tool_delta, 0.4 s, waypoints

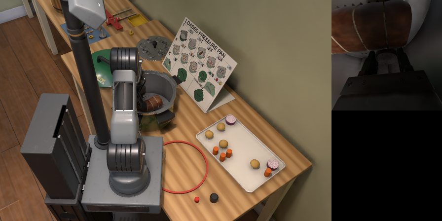R -159 1194 1053, -11 99 13, -79 0 -62, 49. Base. Camera 1254, 0 77 64, 100 0 0

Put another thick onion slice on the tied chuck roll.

R504500523500500500515 B500500500
